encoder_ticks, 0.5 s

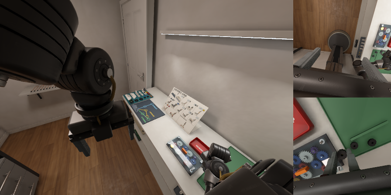R joints -5 -9 56 122 -3 -113 43, 220 -475 74, -1 0 -100, -99 11 1, 24. L joints 141 4 -93 119 -60 43 -144, 316 -1 537, 0 0 -100, 0 -100 0, 110. Torso joints 935. Base. Head -23 34. Camera 131 -34 799, 76 -32 -57, -39 -92 0
1994,1948,2688,3441,2011,765,2533,24,3655,2089,987,3403,1370,2541,414,110,935,0,0,2048,1788,2440

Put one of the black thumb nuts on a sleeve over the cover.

2074,2000,2486,3336,1915,763,2574,0,3655,2089,986,3402,1369,2542,414,110,935,0,0,2048,1788,2440
